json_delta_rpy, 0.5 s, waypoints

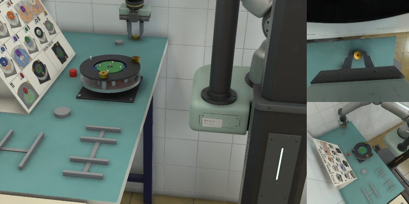R 530 466 19, 14 1 -99, 1 -100 -1, 33. Camera -1028 182 614, 86 12 -49, 14 -99 1

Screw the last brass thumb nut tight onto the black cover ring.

{"arm": {"position": {"x": -0.9, "y": 0.4, "z": 15.1}, "grip": 0.00}}
